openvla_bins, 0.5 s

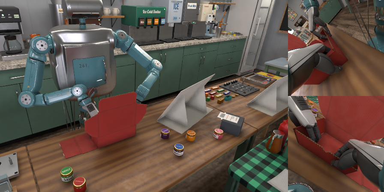R -260 159 1159, 13 76 63, 57 46 -68, 0, tips 14 39 123, 20 50 125, 4 51 124. L -113 164 1224, -4 90 44, 85 -20 49, 32, tips 16 -34 125, 21 -82 125, 4 -81 126. Base. Camera 706, 4 -90 -44

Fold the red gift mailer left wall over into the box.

128 128 128 128 128 128 0 128 128 128 128 128 128 128 128 128 128 129 129 128 128 128 2 129 113 122 128 140 127 128 134 126 128 128 128
